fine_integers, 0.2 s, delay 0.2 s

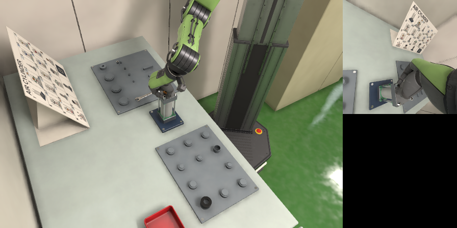R 407 -412 160, -20 20 -96, -12 -98 -18, 0, tips 14 36 123, 17 57 124, 7 45 65, -10 42 57. Base. Camera 1085 -334 881, -64 -5 -77, -11 99 3
40668,-41186,16011,-29295,1570,3155,2,1436,3609,12322,1665,5709,12406,694,4512,6480,-983,4215,5697,0,0,0

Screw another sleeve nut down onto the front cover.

40722,-41115,15880,-29276,1535,3173,626,1434,3119,12437,1573,6159,12497,597,4385,7030,-982,4100,6249,4,0,3
